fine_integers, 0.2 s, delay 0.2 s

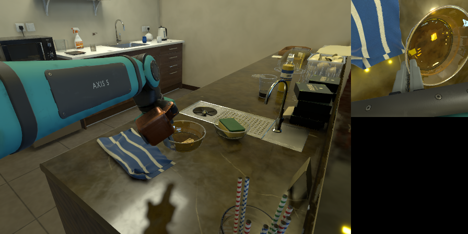R 690 199 90, 32 -12 -94, 93 -15 34, 4. Camera 286 -139 424, 71 55 -44, 61 -79 0
68955,19922,9031,21569,18201,2473,402

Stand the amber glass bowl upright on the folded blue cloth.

64276,28411,9113,21554,18212,2587,0
